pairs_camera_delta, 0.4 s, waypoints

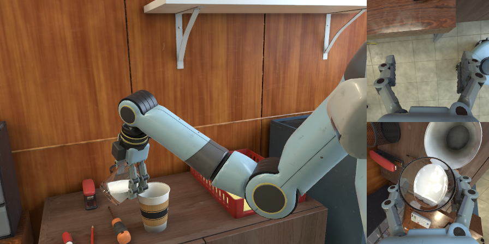R -144 155 780, -20 81 56, 59 55 -59, 77. L -368 300 276, -10 77 63, 97 -6 23, 104. Camera 489, -3 -97 -25

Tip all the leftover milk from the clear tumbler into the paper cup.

R: position x=+5 y=-6 z=-1 rotation rx=-3.6 ry=-2.1 rz=+8.5 grip=-22 | L: position x=+0 y=+0 z=+0 rotation rx=+0.0 ry=+0.0 rz=+0.1
